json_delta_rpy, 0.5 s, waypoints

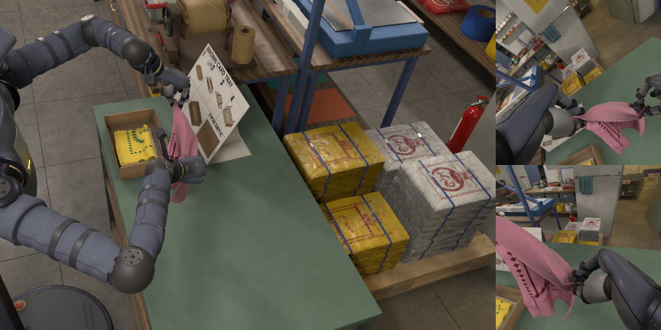R 548 -38 1178, 4 65 -76, 100 -7 0, 0, tips 14 39 124, 25 53 126, 6 56 125, -10 43 56, -22 42 51. L 547 80 1312, 3 -1 -100, -100 -2 -3, 0, tips 16 -41 125, 24 -49 125, 7 -46 125, -10 -43 56, -22 -42 51. Base. Camera 245 -1033 2270, 31 62 -72, 93 -34 11

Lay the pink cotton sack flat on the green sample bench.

{"right": {"position": {"x": 0.5, "y": 3.0, "z": -3.0}, "rotation": {"roll": 0.7, "pitch": -0.3, "yaw": -0.5}, "thumb": {"thumb_x": 3.8, "thumb_y": 23.5, "thumb_z": -9.6}, "index": {"index_x": -3.6, "index_y": -12.1, "index_z": -5.2}, "middle": {"middle_x": -0.6, "middle_y": -9.4, "middle_z": -4.6}, "ring": {"ring_x": -0.5, "ring_y": 0.3, "ring_z": -0.4}, "little": {"little_x": 0.4, "little_y": 0.0, "little_z": -0.1}}, "left": {"position": {"x": 0.9, "y": -0.4, "z": 0.2}, "rotation": {"roll": -0.1, "pitch": -0.3, "yaw": 0.0}, "thumb": {"thumb_x": 2.2, "thumb_y": -24.4, "thumb_z": -10.5}, "index": {"index_x": -4.1, "index_y": 11.4, "index_z": -4.9}, "middle": {"middle_x": -2.4, "middle_y": 10.6, "middle_z": -6.5}, "ring": {"ring_x": -0.1, "ring_y": -0.2, "ring_z": -0.3}, "little": {"little_x": 0.4, "little_y": 0.0, "little_z": 0.0}}}
